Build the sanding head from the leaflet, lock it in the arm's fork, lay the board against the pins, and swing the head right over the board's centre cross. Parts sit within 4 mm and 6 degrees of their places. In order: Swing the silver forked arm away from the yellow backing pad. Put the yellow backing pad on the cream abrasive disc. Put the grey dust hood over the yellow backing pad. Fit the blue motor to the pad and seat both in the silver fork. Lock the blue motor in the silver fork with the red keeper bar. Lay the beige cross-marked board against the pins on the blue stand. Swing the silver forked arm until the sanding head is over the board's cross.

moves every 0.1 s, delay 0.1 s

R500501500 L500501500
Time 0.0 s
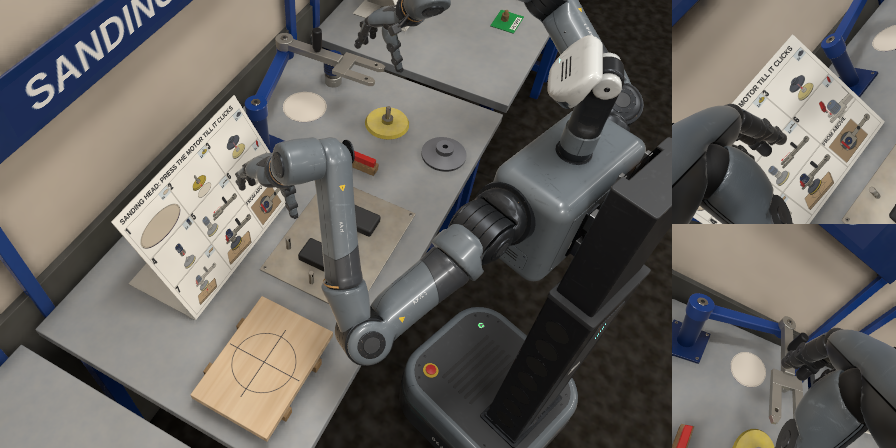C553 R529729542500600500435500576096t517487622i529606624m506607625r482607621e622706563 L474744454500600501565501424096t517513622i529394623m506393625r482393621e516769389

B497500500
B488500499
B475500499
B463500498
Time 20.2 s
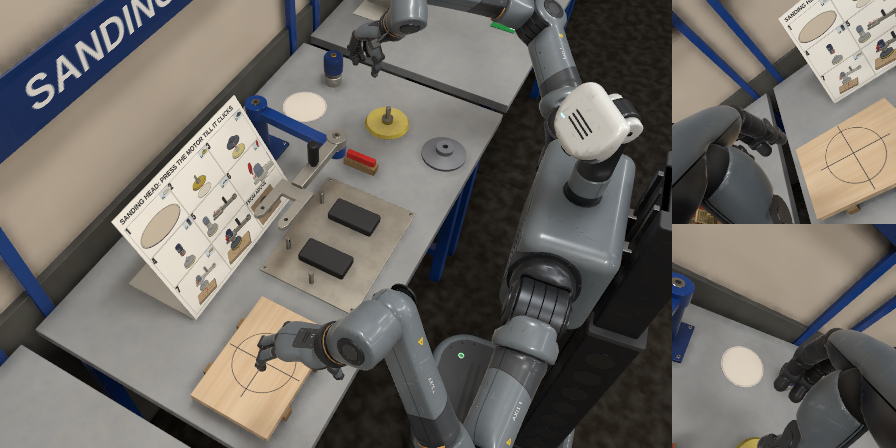C553 R523747554500600500440500580042t517517624i526576625m506576624r485576621e620724561 L490744366500600500592501462096t517513622i529394623m506393625r482393621e557769326

Re489525502
Re489526501
Re487527499 Le500501500
R500502500e485529498 Le500501500
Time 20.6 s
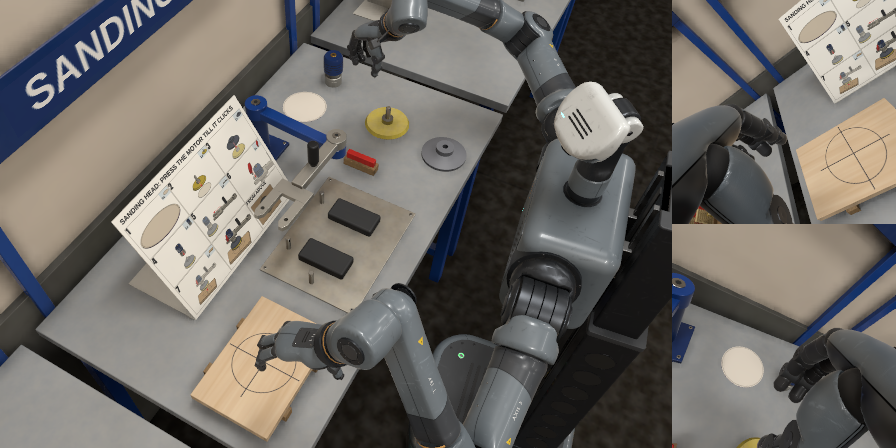C553 R523747554500600500440500580042t517517624i526576625m506576624r485576621e615735562 L490744366500600500592501462096t517513622i529394623m506393625r482393621e557769326

Re484527496
hold
Re497505499
hold
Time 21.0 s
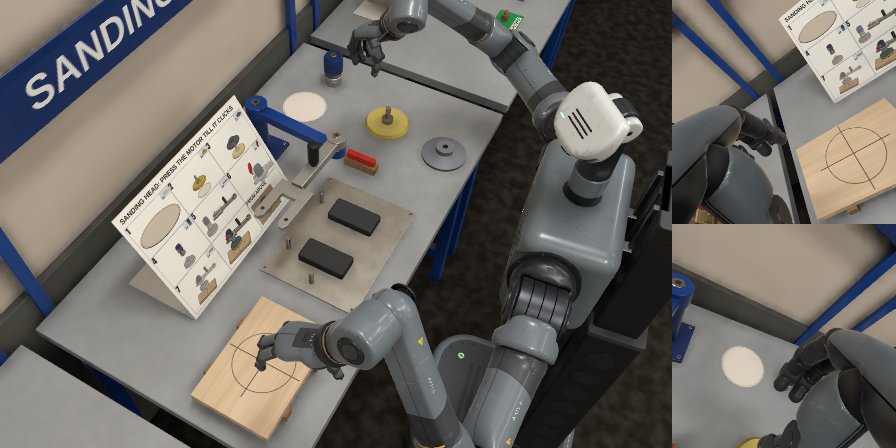C553 R523747554500600500440500580042t517517624i526576625m506576624r485576621e610745561 L490744366500600500592501462096t517513622i529394623m506393625r482393621e557769326

hold
hold
R508517507500498501500e520499504
R517532513500495501500e540503507
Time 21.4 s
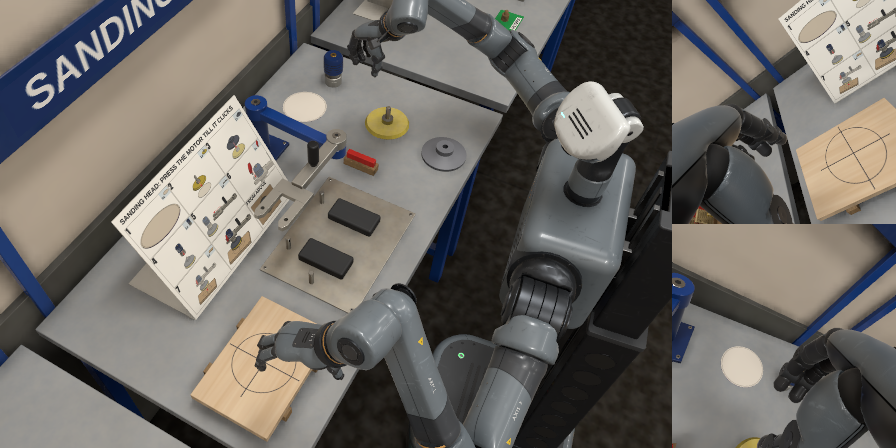C553 R523747555500600500439500580042t517517624i526576625m506576624r485576621e609746561 L490744366500600500592501462096t517513622i529394623m506393625r482393621e557769326

R523540517500492500500e550506506
R525543519500491500500e552507502
R525545519500491500500e551507498
R525545519500491500500e550507495
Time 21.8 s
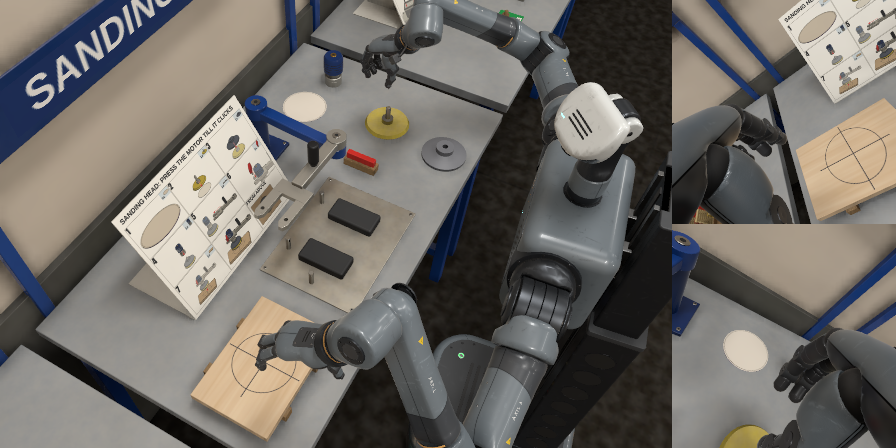C553 R533764562500600501431499572042t517517624i526576625m506576624r485576621e629748563 L490743366500600500592501462096t517513622i529394623m506393625r482393621e557769326

R526546519500492500500e547509492
R526546519500492500500e540515489
R523541517499493500500
R518534514499494500500
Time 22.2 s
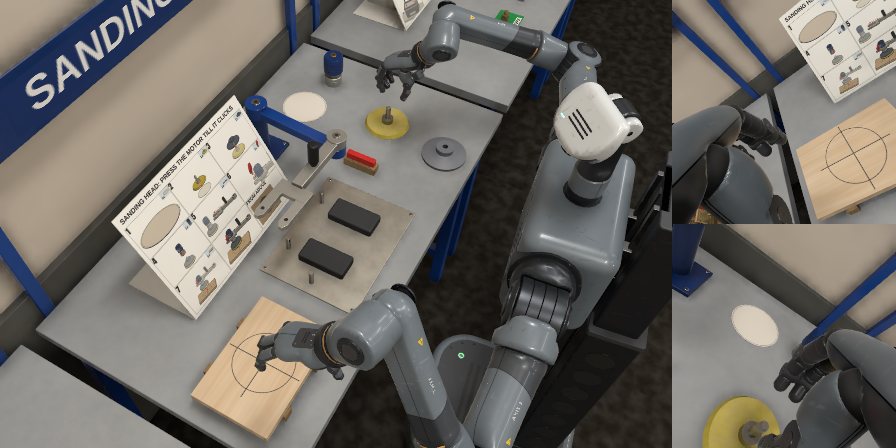C553 R544782570499600500422499562042t517517624i526576625m506576624r485576621e649752559 L490743366500600500592501462096t517513622i529394623m506393625r482393621e557769326

R510521508
R504509503501499499500
hold
hold
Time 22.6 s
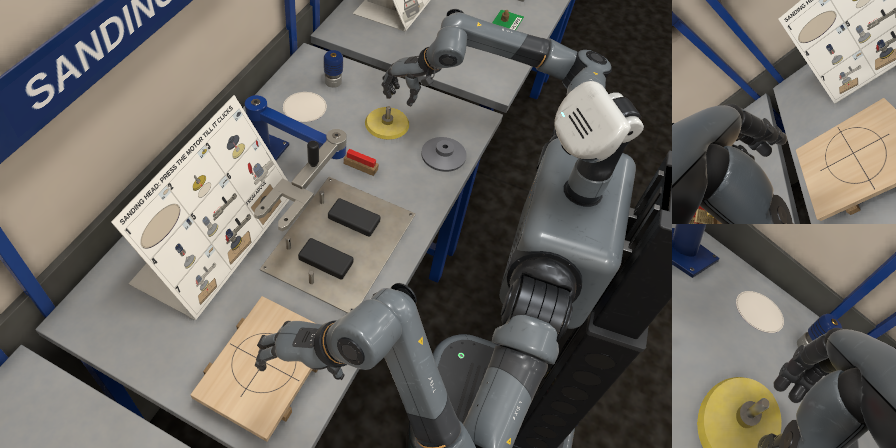C553 R548789573499600501419499559042t517517624i526576625m506576624r485576621e656756556 L490744366500600500592501462096t517513622i529394623m506393625r482393621e557769326

hold
hold
R500504499
hold
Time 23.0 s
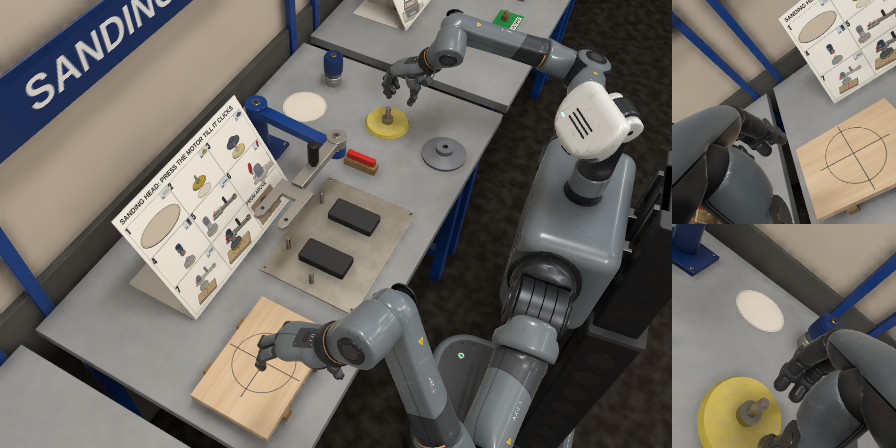C553 R548789573500600501419499559042t517517624i526576625m506576624r485576621e656756556 L490744366500600500592501462096t517513622i529394623m506393625r482393621e557769326

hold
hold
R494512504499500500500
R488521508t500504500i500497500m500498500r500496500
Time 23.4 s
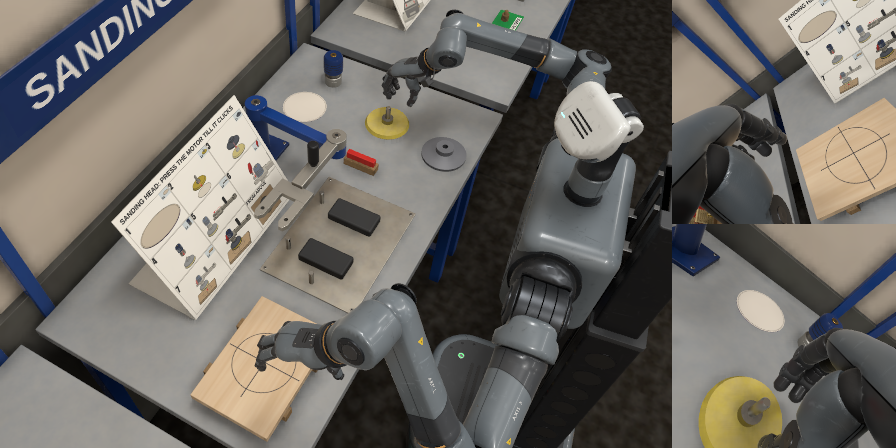C553 R547789573500600500419499559042t517517624i526576625m506576624r485576621e656756556 L490744366499600500592501462096t517513622i529394623m506393625r482393621e557769326

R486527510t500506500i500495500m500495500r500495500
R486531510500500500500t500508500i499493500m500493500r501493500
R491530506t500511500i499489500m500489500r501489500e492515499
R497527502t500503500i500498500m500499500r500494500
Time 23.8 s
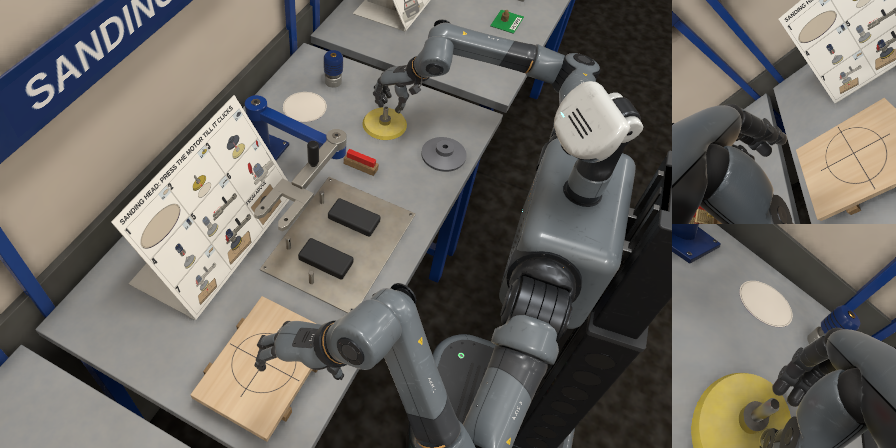C553 R542800577500600499419501559030t517524624i526570625m506570624r485570621e651759557 L490744366500600500592501462096t517513622i529394623m506393625r482393621e557769326

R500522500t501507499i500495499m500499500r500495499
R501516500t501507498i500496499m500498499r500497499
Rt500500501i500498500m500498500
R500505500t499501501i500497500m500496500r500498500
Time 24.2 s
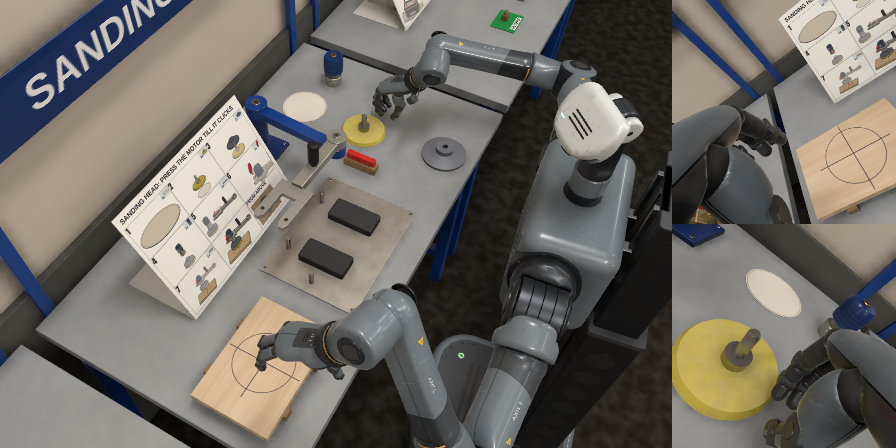C553 R541808577500600500419500559016t518533622i525563624m506566624r486563621e650763557 L490744366499600500592501462096t517513622i529394623m506393625r482393621e557769326

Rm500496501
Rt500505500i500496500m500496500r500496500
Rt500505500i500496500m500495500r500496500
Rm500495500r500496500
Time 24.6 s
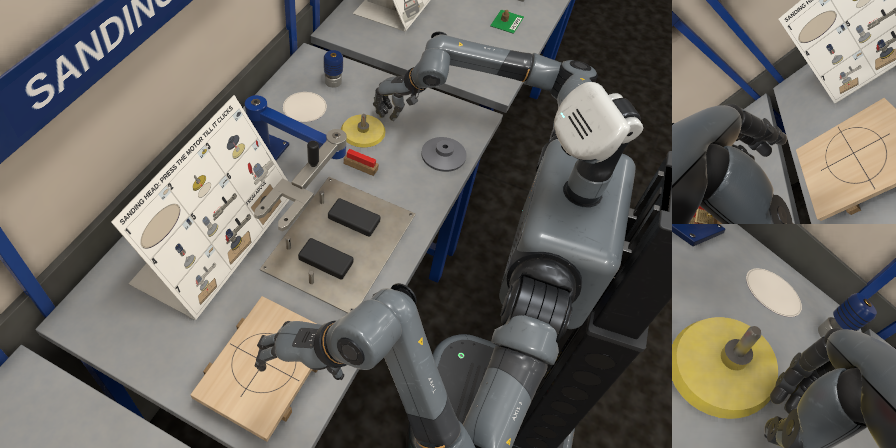C553 R541808577500600500419500559011t517533624i525561624m506562625r486560621e650764556 L490744366500600500592501462096t517513622i529394623m506393625r482393621e557769326

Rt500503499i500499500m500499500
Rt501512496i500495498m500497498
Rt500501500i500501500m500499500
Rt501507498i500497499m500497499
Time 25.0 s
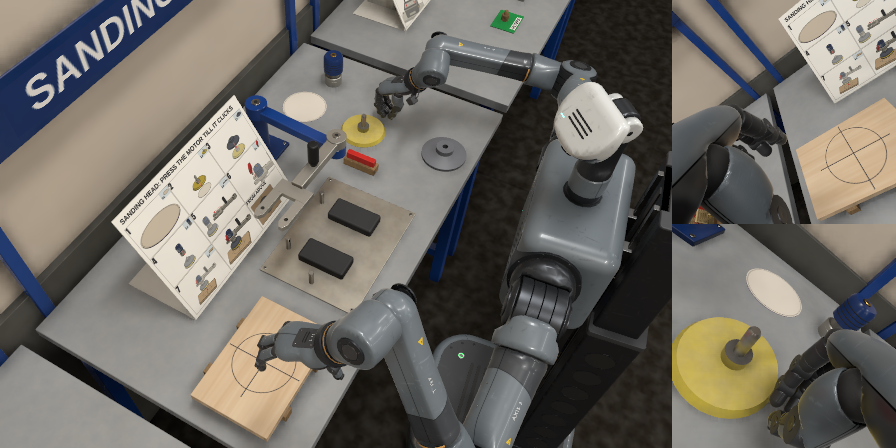C553 R541808577500600500419500559000t517542622i524556623m506558624r487557621e650764556 L490744366500600500592501462096t517513622i529394623m506393625r482393621e557769326

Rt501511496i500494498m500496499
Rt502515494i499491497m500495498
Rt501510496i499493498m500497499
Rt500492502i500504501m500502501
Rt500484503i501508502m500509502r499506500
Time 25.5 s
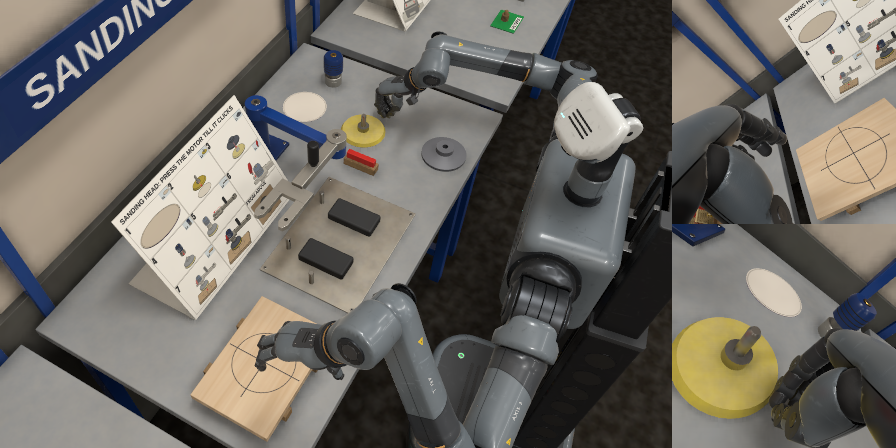C553 R541808577500600500419500559000t517546621i524556623m506554623r487557621e650764556 L490744366500600500592501462096t517513622i529394623m506393625r482393621e557769326

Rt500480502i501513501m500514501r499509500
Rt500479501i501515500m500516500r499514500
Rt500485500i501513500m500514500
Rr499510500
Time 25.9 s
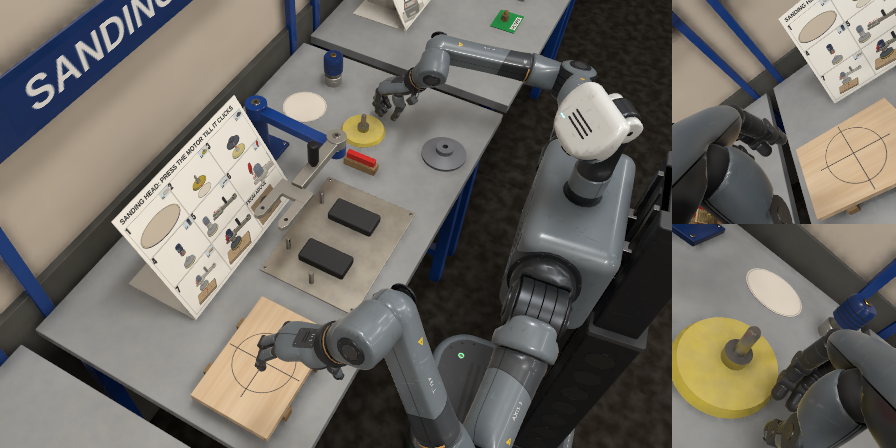C553 R541808577500600500419500559025t517527623i525568625m506567624r486566621e650764556 L490744366500600500592501462096t517513622i529394623m506393625r482393621e557769326

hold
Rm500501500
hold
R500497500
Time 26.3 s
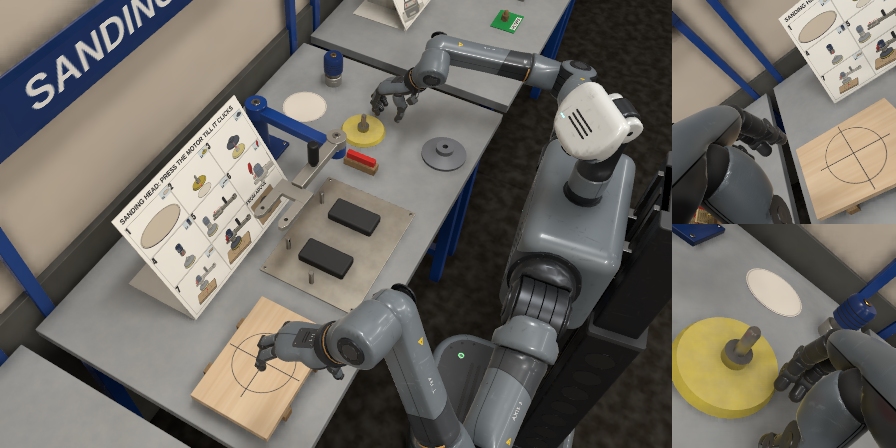C553 R541808577500600500419500559041t517518623i526576625m506576624r485576621e650764556 L490744366500600500592501462096t517513622i529394623m506393625r482393621e557769326

R500487500
R500476500
R500468500e499490503
R500469500
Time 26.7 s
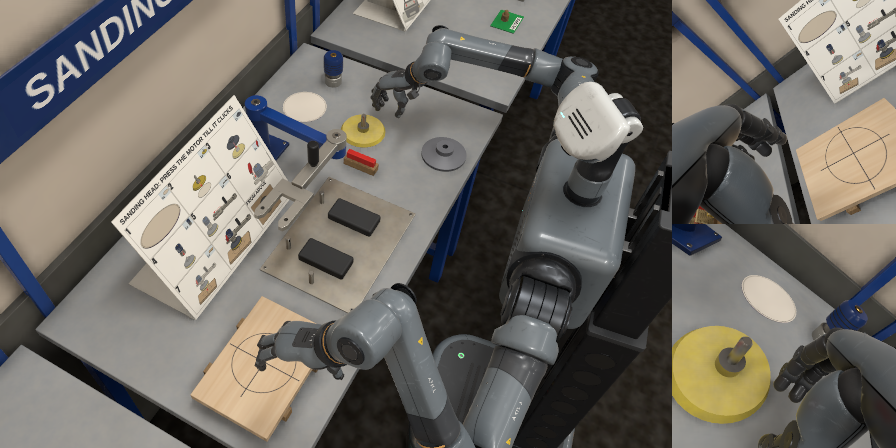C553 R541801577500600500419500559042t517518623i526576625m506576624r485576621e650761557 L490744366500600500592501462096t517513622i529394623m506393625r482393621e557769326

R500475500
R500485500
R500494500
hold
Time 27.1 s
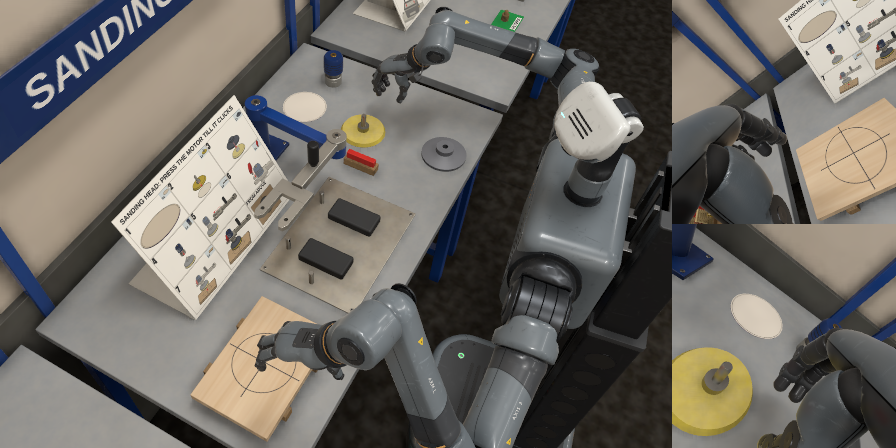C553 R541789577500600500419500559042t517518623i526576625m506576624r485576621e649757558 L490744366500600500592501462096t517513622i529394623m506393625r482393621e557769326

hold
hold
R494504493
R487504486
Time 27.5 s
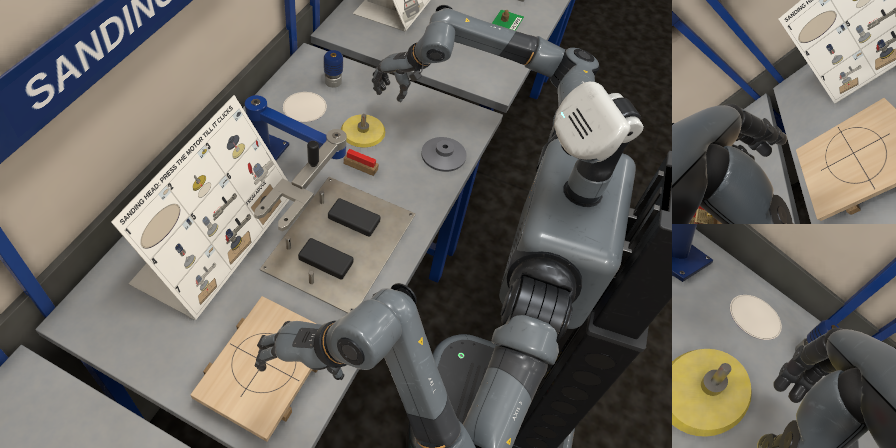C553 R541789577500600500419500559042t517518623i526576625m506576624r485576621e649756558 L490744366500600500592501462096t517513622i529394623m506393625r482393621e557769326

R481503480
R479503478
R482503480e481508502
R487503485
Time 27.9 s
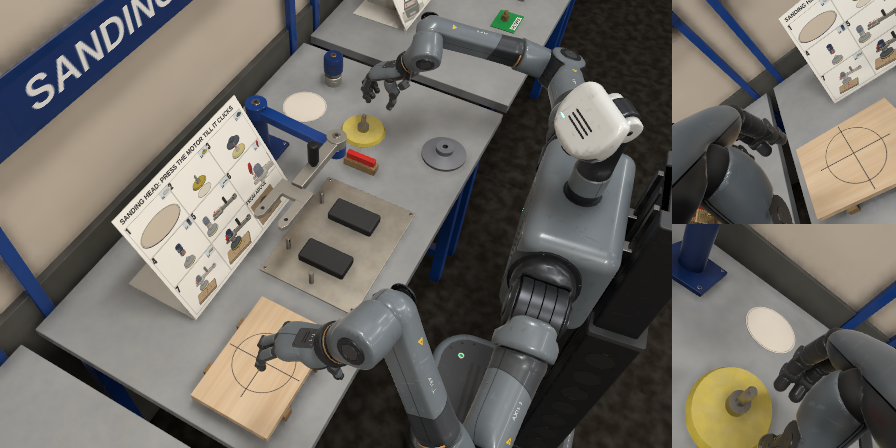C553 R533789569500600500419500559042t517518623i526576625m506576624r485576621e642757560 L490744366499600500592501462096t517513622i529394623m506393625r482393621e557769326

R493503492
hold
hold
R501503500
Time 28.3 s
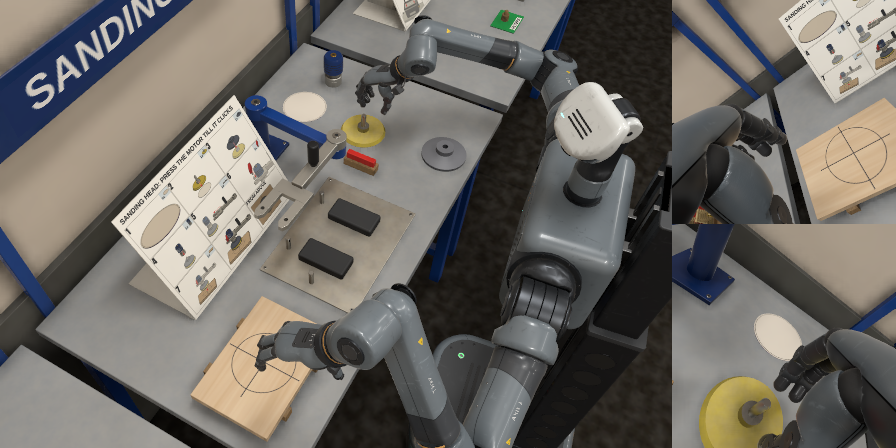C553 R530789566500600500419500559042t517518623i526576625m506576624r485576621e637759560 L490744366500600500592501462096t517513622i529394623m506393625r482393621e557769326

R500504501
R494512504
R489521508t500503500i500497500m500497500r500498500
R487527509500499500500t500505500i500495500m500495500r500495500
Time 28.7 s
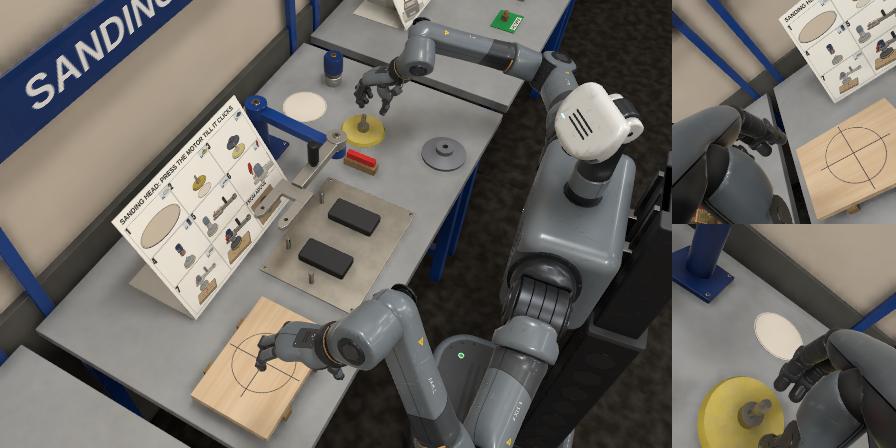C553 R529792567500600500419500559042t517518623i526576625m506576624r485576621e637760560 L490744366499600500592501462096t517513622i529394623m506393625r482393621e557769326

R487530509t500507500i499492500m500493500r501493500
R492530506t500511500i499489500m500489500r501489500
R498527502t500510500i499494500m500490500r501490500e500512496
R500521500t500502500i499494500m500495500r500495500
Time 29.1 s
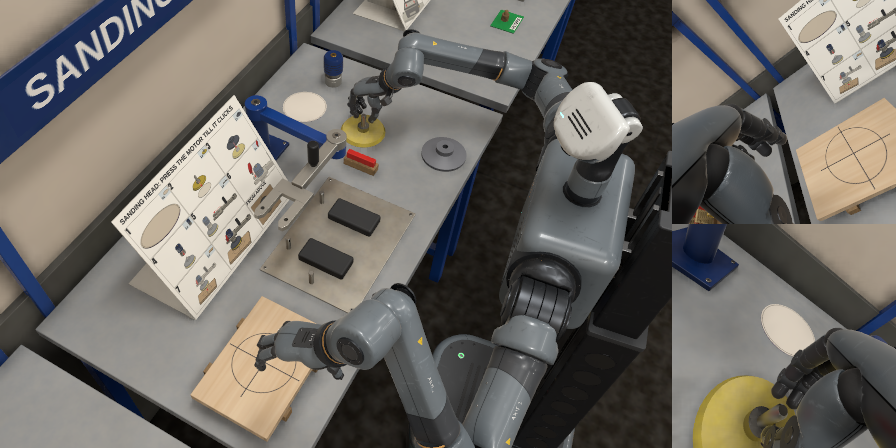C553 R524803570500600500419501558022t517527623i525566625m506566625r486566621e633765559 L490744366500600500592501462096t517513622i529394623m506393625r482393621e557769326

R500515500t500502500m500497500r500497500
R500509500i500497499m500499500
Rt501510498i500494498m500496499
Rt500502500i500499500m500499500
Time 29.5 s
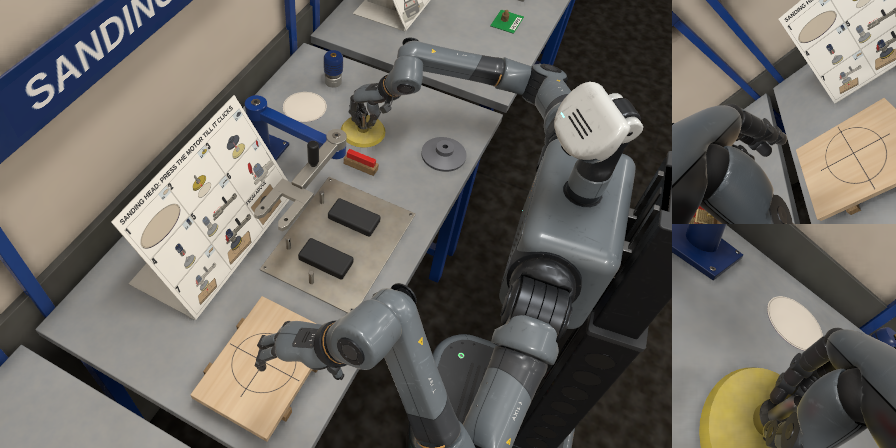C553 R524808570500600500419500558014t517531623i525561624m506562625r486562621e634767558 L490744366500600500592501462096t517513622i529394623m506393625r482393621e557769326

Rt500504499i500497500m500498500r500495500
Rt501512496i499492498m500497499r501494500
Rt502522491i499486495m500494497
Rt503522491i499487494m500494497
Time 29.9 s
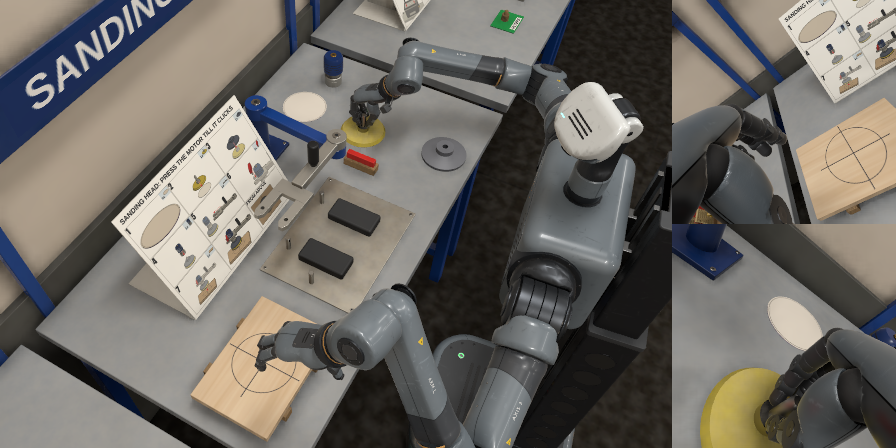C553 R524808570500600500419500558006t517536622i525558624m506558624r487557621e634767558 L490744366500600500592501462096t517513622i529394623m506393625r482393621e557769326

R500503500t504522491i499485494m500493497r500498500
Rt503516494i499488495m500495498r500498500
Ri499489496
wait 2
R497493502
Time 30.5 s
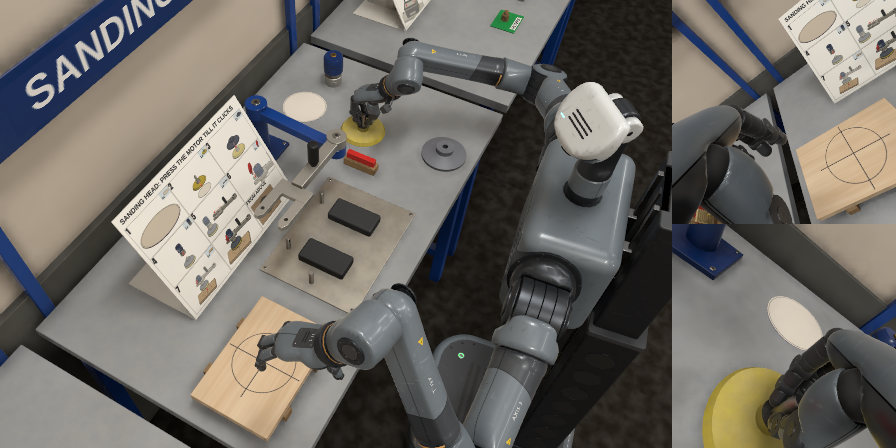C553 R524808570500600500419500558004t516537622i525558624m506558624r487554621e634767558 L490744366500600500592501462096t517513622i529394623m506393625r482393621e557769326

R491484505500501500500
R480482511500503500500t504517493i499487495m500494497
R470485517500504500500m500494498
R463487521500504500500t504520492i499485494m500493497e459500497
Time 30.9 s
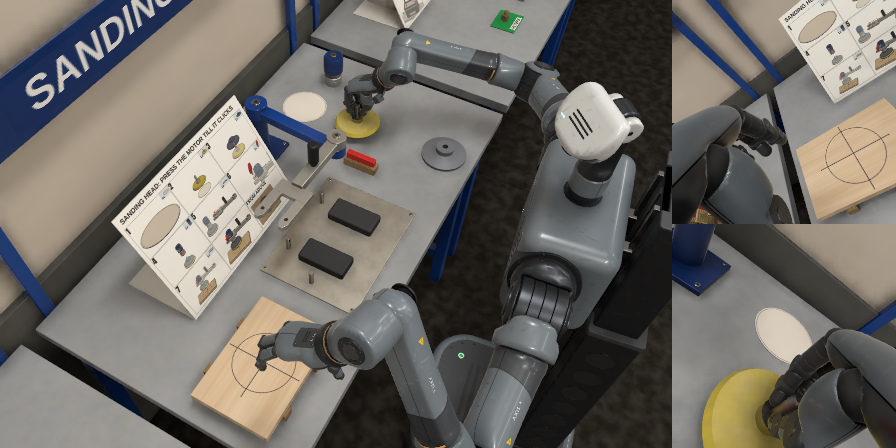C553 R518801574500600500420500560004t516538622i525558624m506558624r487554621e629766559 L490744366499600500592501462096t517513622i529394623m506393625r482393621e557769326

R461489523501504500500t505522490i499484493m500492497e456499494
R461489522501505501500t505524490i499483493e456494493
R461488522501505501500i499482493m500491496r500499500e455490491
R461488523501505501500
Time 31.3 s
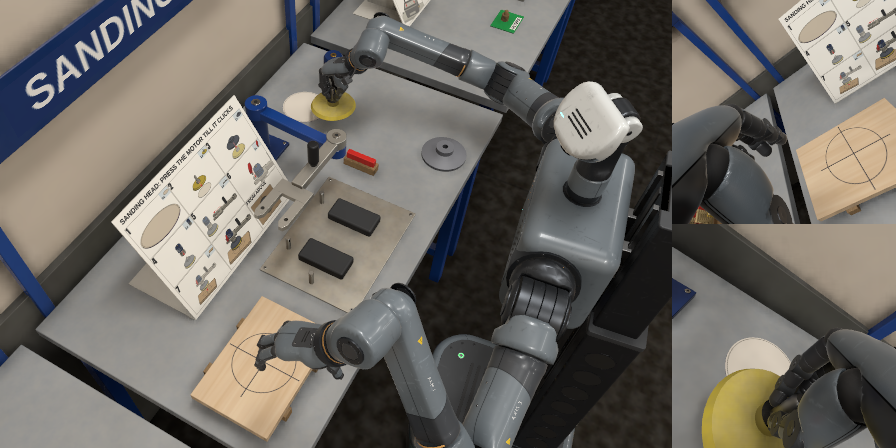C553 R502795584500600499425501566003t517538622i525558624m506558624r487554621e610765557 L490744366499600500592501462096t517513622i529394623m506393625r482393621e557769326

R461490522500505501500t504521491i499483493
R466491520501504501500t504519492i499484493m500492496e460475486
R474493516501503500500t504517493i499485494m500492497e468475486
R486496509501502501500t504516494i499486495
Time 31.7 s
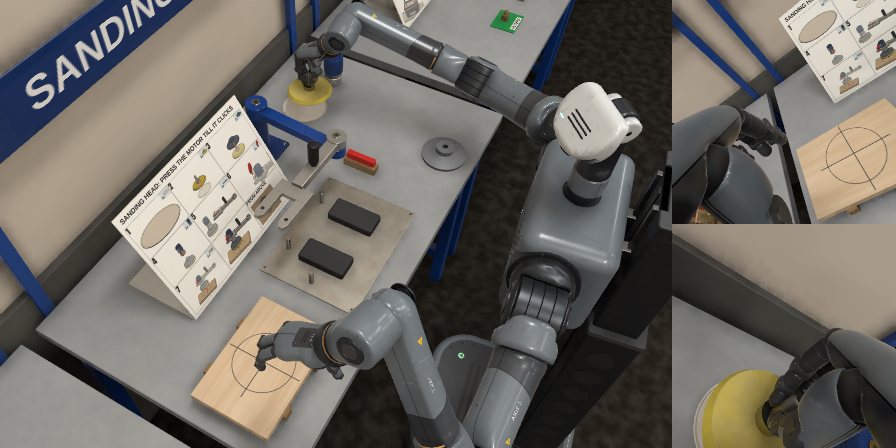C553 R486790593501600499429501570003t517538622i524558624m506558624r487553621e590756551 L490744366499600500592501462096t517513622i529394623m506393625r482393621e557769326

R495500503i499487495m500493497
Rt503515494
Rt502514495i499488495m500495497
Rt502513496m500495498
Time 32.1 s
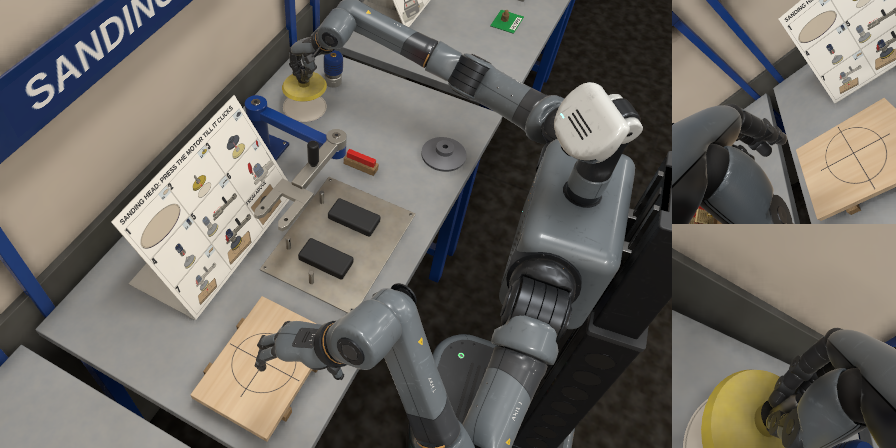C553 R484789594500600500430500571004t518537622i524558625m506557624r487553621e585752549 L490744366500600500592501462096t517513622i529394623m506393625r482393621e557769326

Ri499489496
R501509499i499490496
R501522500501500501500
R501532500501500502500
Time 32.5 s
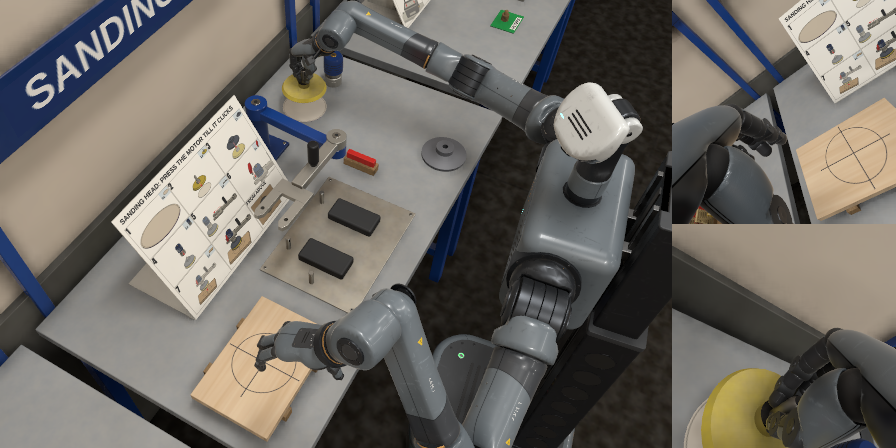C553 R484791594499600500430500571004t517537623i524558625m506557624r487553621e585753549 L490744366500600500592501462096t517513622i529394623m506393625r482393621e557769326

R500534500501500502500t502512496m500496498
R500531500501500502500i499491497
R500525500t502511496e502504500
R500519500
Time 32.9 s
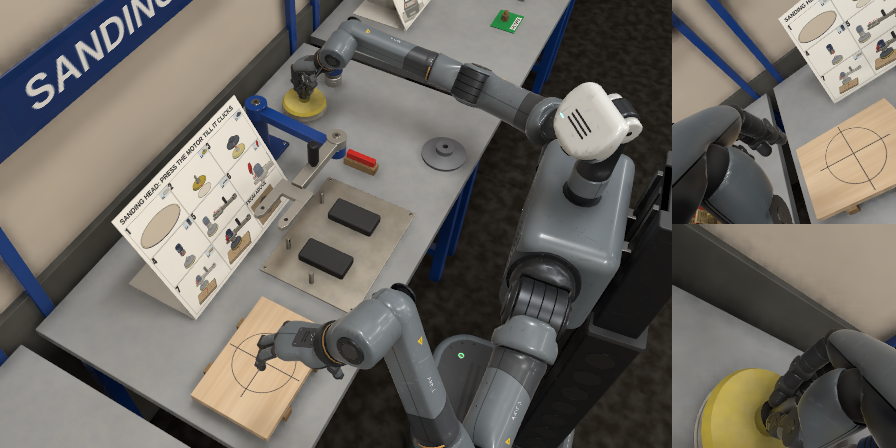C553 R484806594497600502430497571004t517537623i524558625m506557624r487553621e587759549 L490744366500600500592501462096t517513622i529394623m506393625r482393621e557769326

R501514500
R501511499
hold
Rt502513496i499489496m500495498
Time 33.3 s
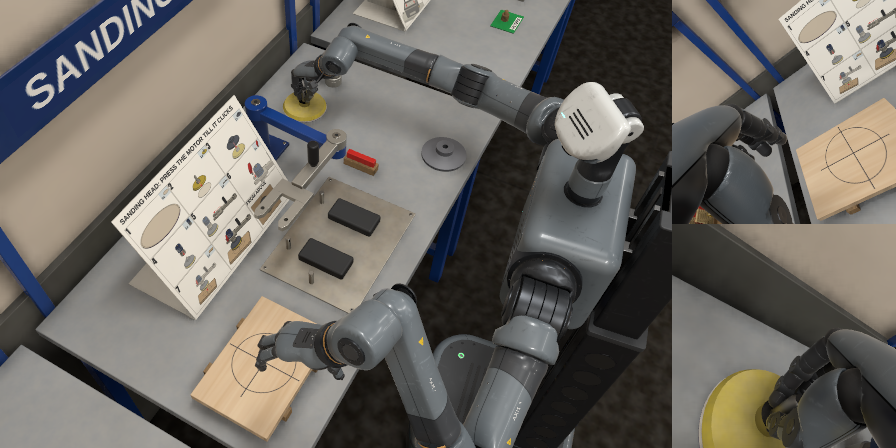C553 R484808595496600502430496571004t517537622i524558625m506557624r487553621e587759549 L490744366499600500592501462096t517513622i529394623m506393625r482393621e557769326

Rt502513495
Rt502514495
Rt501507498i500494498m500497499
R501506500t500499500i500499500m500499500
R501504500i500501500m500501500r500501500
R501503500t500498500i500501500m500502500r500502500
R501495500t500498500i500502500m500503500r500503500
R500481500t500497500i500502500m500503500r500504500
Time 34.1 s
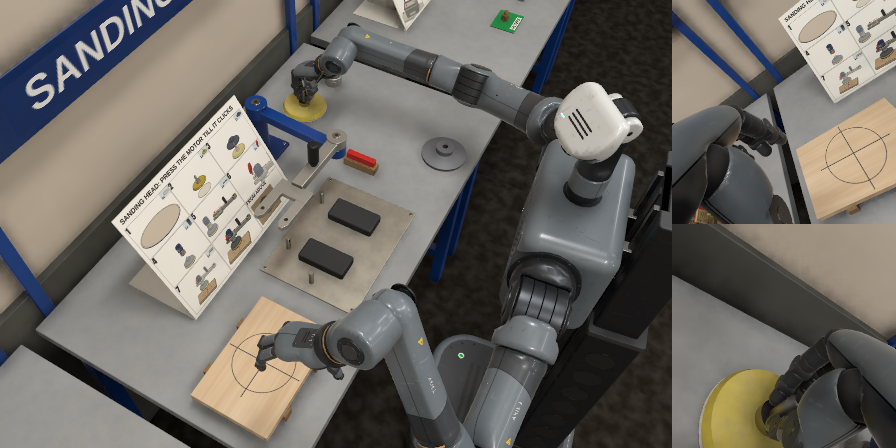C553 R484808595496600502430496571008t517535623i525560625m506559624r487554621e588759549 L490744366500600500592501462096t517513622i529394623m506393625r482393621e557769326

R506470496500501500500t500495500i501505500m500505500r499506500
R519468490500504500500t500489501i501510500m500510500r499514500
R532475485499507499500t500484501i501515500m500514500r498518500
R541484480499509499500t500481501i502517500m500515500r498520500e539501518
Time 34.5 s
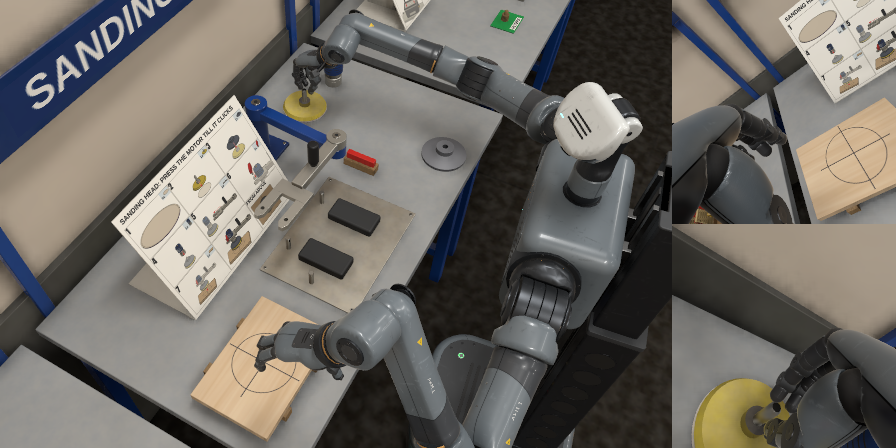C553 R487796593496600502432496573019t517529623i525565625m506565624r486562621e593756553 L490744366500600500592500462096t517513622i529394623m506393625r482393621e557769326

R546494477499510499500t500481500i502517499m500516500r499514501e542502516
R548501476499510499500t500486500i501513500m500514500r499514500e542500513
R548505476498510499500i501508500r499510500
R548507476498511499500
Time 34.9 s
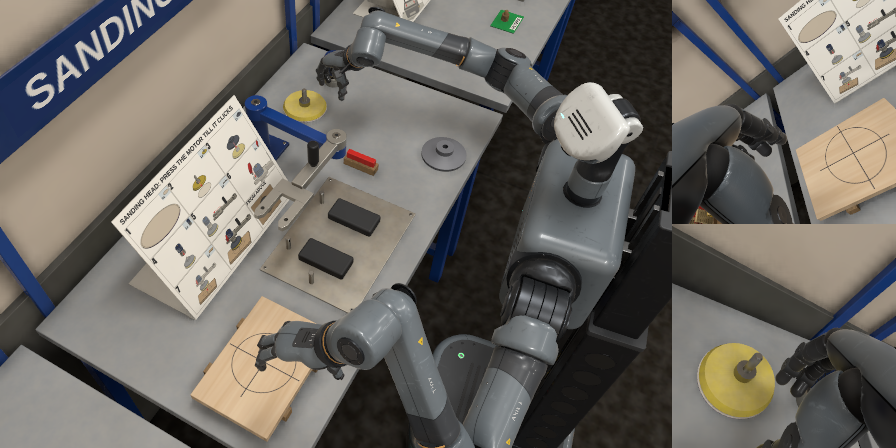C553 R506791583497600502443496582062t517508624i527586625m506585625r484583622e611756560 L490744366500600500592500462096t517513622i529394623m506393625r482393621e557769326

R548508476499511498500
R547509476499510498500
R547508477499510498500
R548508476499511498500e533484501
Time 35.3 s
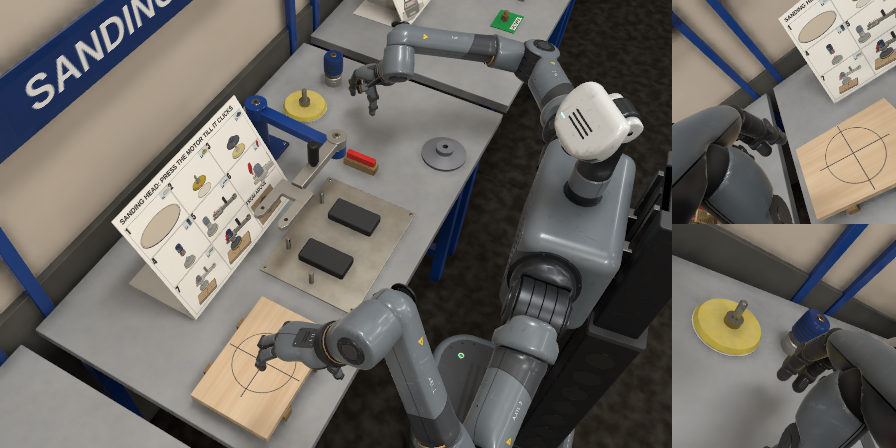C553 R527792572497600502456497590069t517504624i527589625m506589625r484589621e628752562 L490744366500600500592500462096t517513622i529394623m506393625r482393621e557769326

R548508476498511499500e531484498
R549508476498511499500
R548508476499511499500
R548507477499511498500
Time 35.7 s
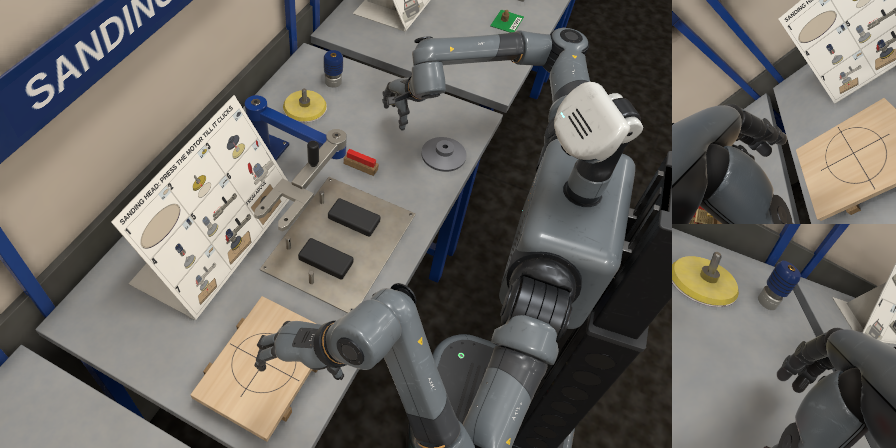C553 R547794562498600501471498596069t517504624i527589625m506589625r484589621e642743561 L490744366500600500592500462096t517513622i529394623m506393625r482393621e557769326

R545506479499510498500
R540506480499509499500
R536505480499508499500e498419469
R533504482499507499500
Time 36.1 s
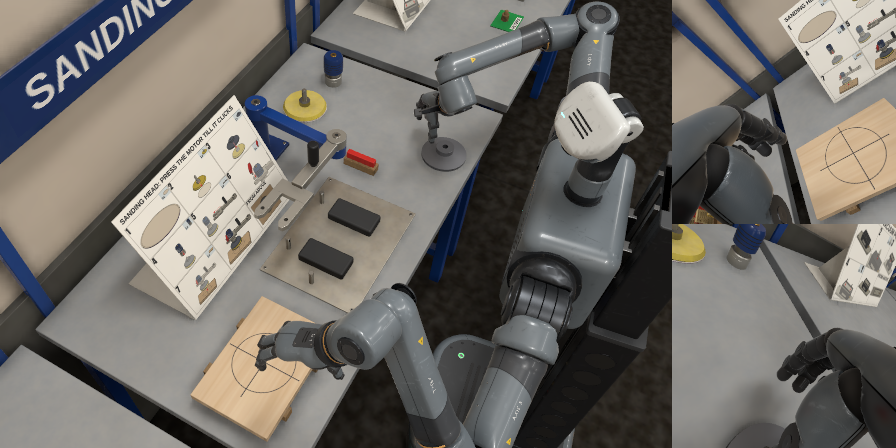C553 R566796552499600501486499599069t517504624i527589625m506589625r484589621e650719555 L490744366500600500592501462096t517513622i529394623m506393625r482393621e557769326

R528502487499507499500
R517502493
R506503499
hold
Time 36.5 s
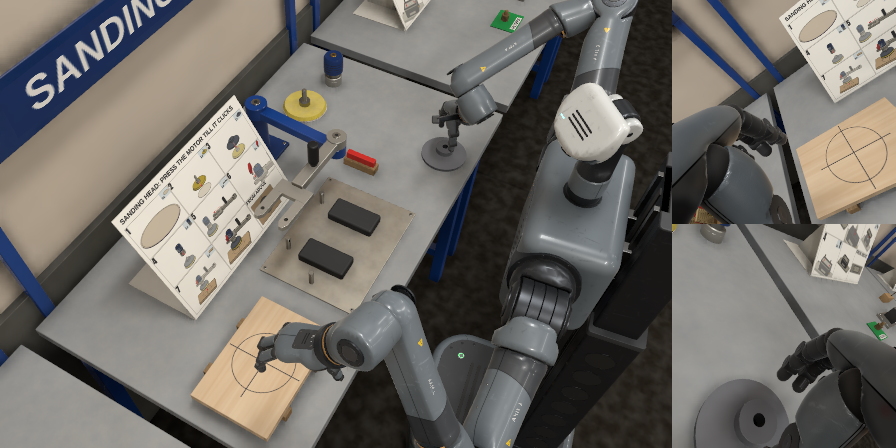C553 R578796546500600501494499600069t517504624i527589625m506589625r484589621e649699544 L490744365500600500592501462096t517513622i529394623m506393625r482393621e557769326

hold
R499514502
R498525504t500502500i500499500m500497500r500498500
R498529505t500503500i500500499m500499500r500497500
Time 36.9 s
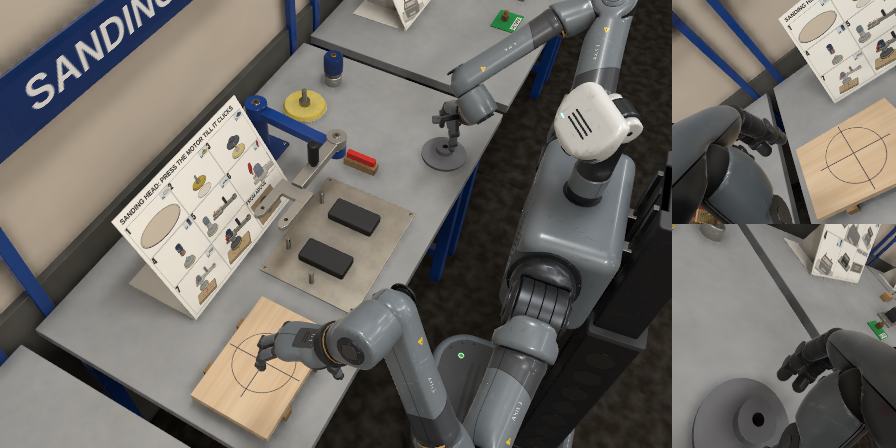C553 R578798546500600500494500600069t517504624i527589625m506589625r484589621e649701546 L490744365500600500592501462096t517513622i529394623m506393625r482393621e557769326

R499528505t500512500i500495500m500497500r500495500
R499522502t500504500i500497500m500496500
R500516499t500504500i499494500m500495500r500495500
R500509499t500502500i500495500m500495500r500495500
